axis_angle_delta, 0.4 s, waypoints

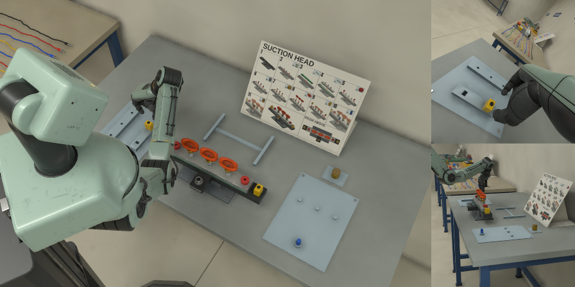R 307 595 97, 0 -1 -100, -52 86 -1, 25, tips 19 26 149, 20 87 150, 8 52 89, -13 49 79. Base. Camera 104 -464 1326, 24 54 -81, 89 -45 -4

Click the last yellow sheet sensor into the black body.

position: -0.8 -0.7 -3.9; gripper: 2.5; thumb: 0.0 0.0 0.0; index: 0.0 0.0 0.0; middle: 0.0 0.0 -0.1; ring: 0.0 0.0 -0.1
base: 0.0 0.0 0.0
